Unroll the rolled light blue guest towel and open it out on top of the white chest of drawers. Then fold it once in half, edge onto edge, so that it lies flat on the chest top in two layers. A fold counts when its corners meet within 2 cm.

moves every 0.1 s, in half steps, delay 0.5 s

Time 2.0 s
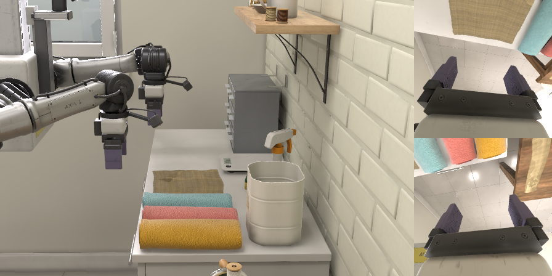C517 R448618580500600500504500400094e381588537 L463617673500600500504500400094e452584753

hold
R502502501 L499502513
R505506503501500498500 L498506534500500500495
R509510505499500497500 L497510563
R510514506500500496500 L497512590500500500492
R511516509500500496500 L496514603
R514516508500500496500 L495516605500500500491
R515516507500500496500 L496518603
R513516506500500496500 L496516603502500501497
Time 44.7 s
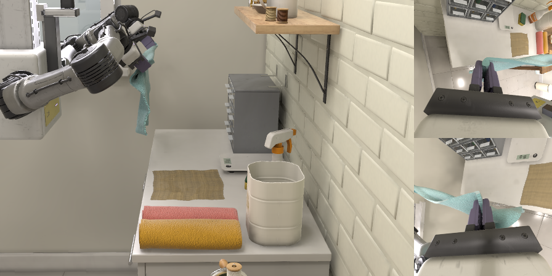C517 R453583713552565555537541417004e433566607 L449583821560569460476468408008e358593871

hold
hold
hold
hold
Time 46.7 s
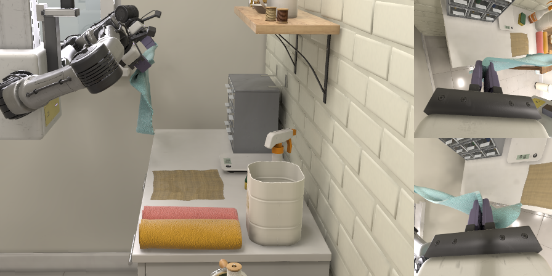C517 R453583713552565555537541417004e433566607 L449583821560569460476468408008e358593871

hold
hold
hold
hold
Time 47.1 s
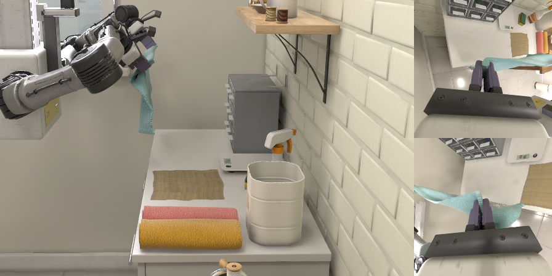C517 R453583713552565555537541417004e433566607 L449583821560569460476468408008e358593871

hold
hold
hold
hold
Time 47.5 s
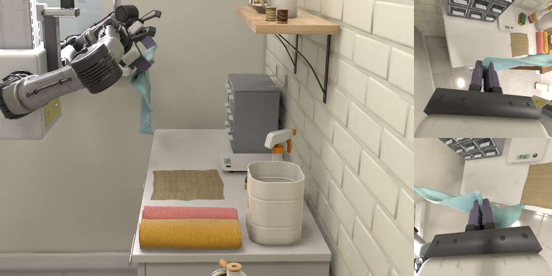C517 R453583713552565555537541417004e433566607 L449583821560569460476468408008e358593871

hold
hold
hold
hold
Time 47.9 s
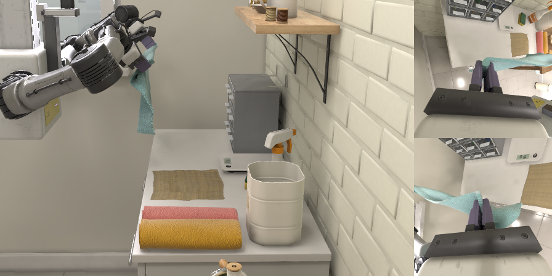C517 R453583713552565555537541417004e433566607 L449583821560569460476468408008e358593871

hold
hold
hold
hold
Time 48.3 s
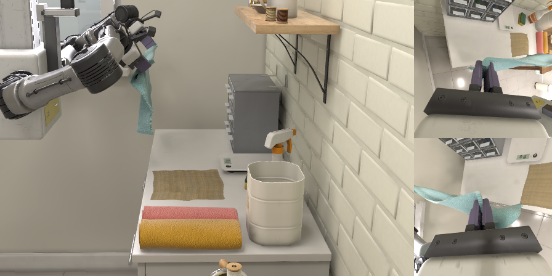C517 R453583713552565555537541417004e433566607 L449583821560569460476468408008e358593871

hold
hold
hold
hold
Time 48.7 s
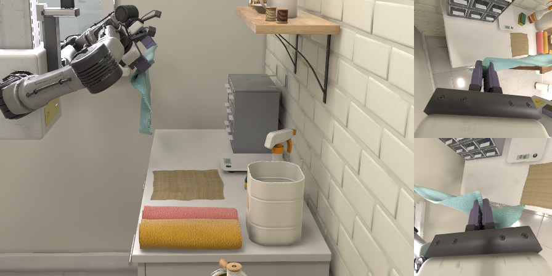C517 R453583713552565555537541417004e433566607 L449583821560569460476468408008e358593871

hold
hold
R499504497502498497500 L499504502500500496500
R499510495505496491500 L499508502499502490500
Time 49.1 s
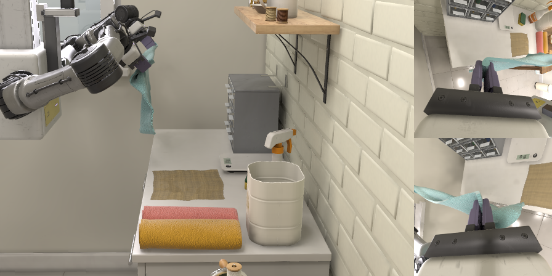C517 R453583713552565555537541417004e433566607 L449583821560569460476468408008e358593871

R498516492508492484500 L497514501498502485500
R498518492511490478500 L496518502498502480500
R497520489511488478500 L496520502498502476500
R497520489511488478500 L495520504497502477500
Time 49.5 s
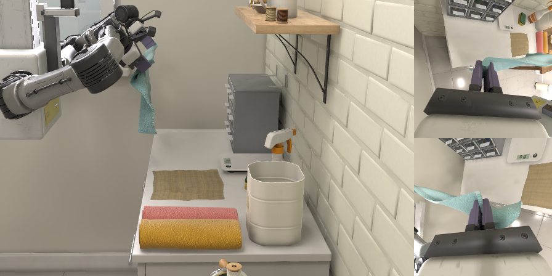C517 R453583713553564556538541417004e433566606 L449583821561568460475468409008e357593870

R496516491509490482500 L495516504497502482500e461506495
R497512493506494487500 L498512503499502486500
R499506495502496492500
hold
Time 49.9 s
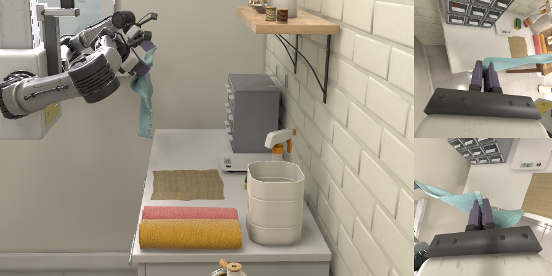C517 R452587711557552564549540423004e432573601 L448586821569559457469471410008e347593870

hold
hold
hold
hold
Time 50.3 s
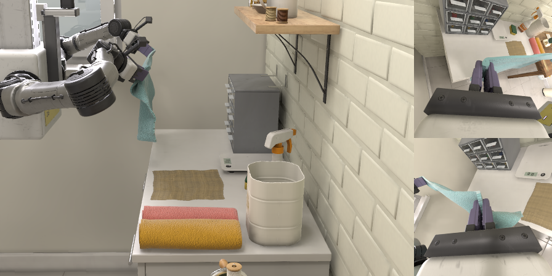C517 R451589710558543569557539428004e431578597 L447589821574551456465473410008e342593869

R501502498 L493512503
R503504499 L489520503
L491516504
hold
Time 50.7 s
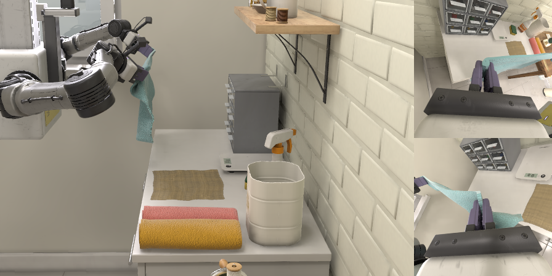C517 R451589710558542569558539428004e430579597 L447589821574551456464473410008e341593869

hold
hold
hold
hold
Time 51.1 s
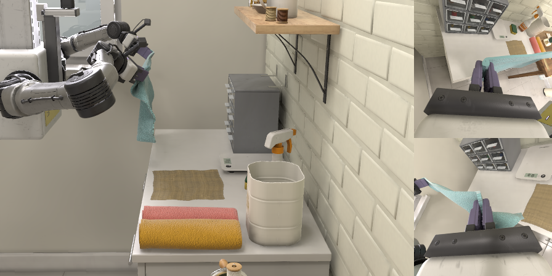C517 R451589710558542569558539428004e430579597 L446591821574551456465473410008e339593869

hold
hold
hold
hold
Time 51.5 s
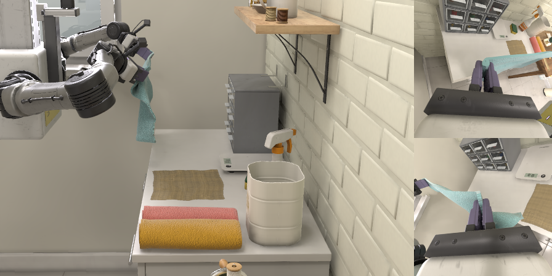C517 R451589710558542569558539428004e430579597 L445591821574551456465473410008e338593868

hold
hold
hold
hold
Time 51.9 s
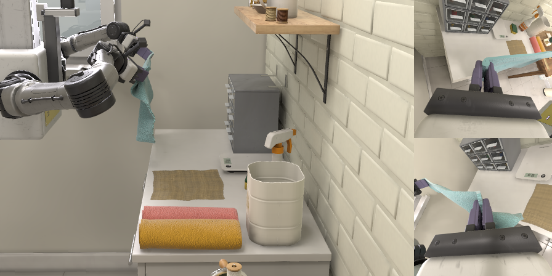C517 R451589710558542569558539428004e430579597 L445591821574551456465473410008e338593868

hold
hold
hold
hold
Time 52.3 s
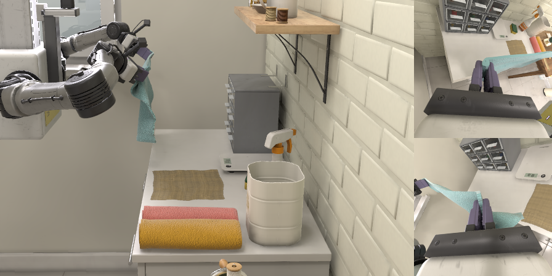C517 R451589710558542569558539428004e430579597 L445591821574551456465473410008e338593868

hold
hold
hold
hold
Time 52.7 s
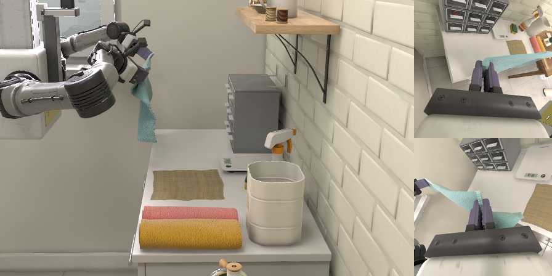C517 R451589710558542569558539428004e430579597 L445591821574551456465473410008e338593868

hold
hold
hold
hold
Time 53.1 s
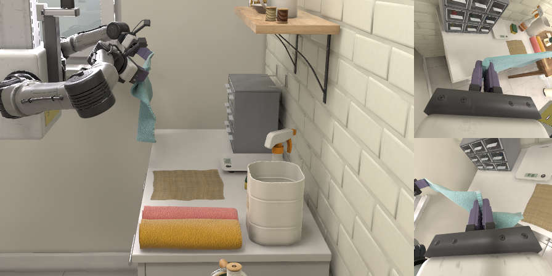C517 R451589710558542569558539428004e430579597 L445591821574551456465473410008e338593868

hold
hold
hold
R499506497497502505500 L502506504500498504500
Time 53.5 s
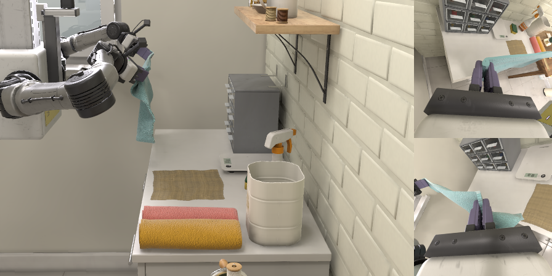C517 R451589710558542569558539428004e430579597 L445591821574551456465473410008e338593868

R499514497496502511500e497488501 L502512504500498512500
R499524495494504522500 L502518504501498522500
R497530493492506528500 L501524505501498529500
R496538495490508532500 L501532505501498533500
R495548497490508532500 L500538504500496531500
R496558495492508525500 L500550504502496524500
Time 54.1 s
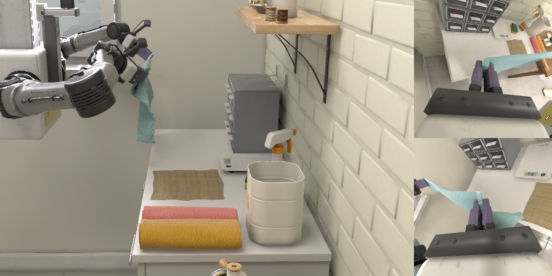C517 R451590710557545568556540427004e430578597 L445593821572553456466472410008e339593869

R500562496492506516500 L503560507501496517500
R518558497494504510500 L520558505503498511500
R543548498 L543548507
R569538497e504524500 L568538508
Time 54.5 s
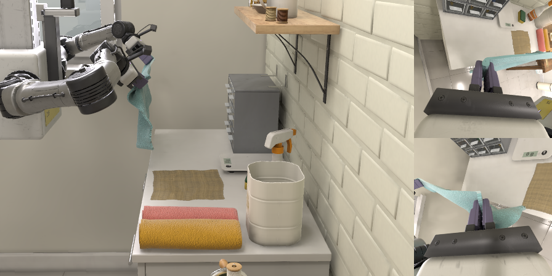C517 R450598710549560563543546422004e432578599 L446599821560567456473465410008e345593870

R583532498497502501500e507516504 L584532508502498501500
R587534499 L586534508
R585542498 L585540507
R584548497497502501500 L584546508
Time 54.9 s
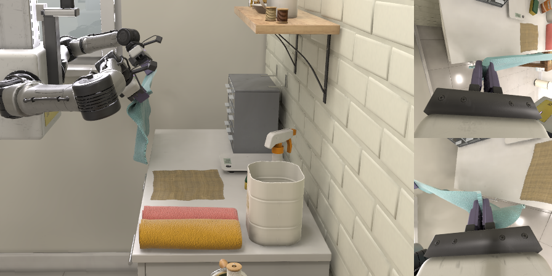C517 R452609710546566560537547420004e434582600 L448609821555572458477464410008e348593870

R584552497 L584552508
R583554498497502501500e517522522 L581554509502498501500
R578556498496502502500 L576558509501498503500e568516485
R575558496497502505500 L572562508501498505500
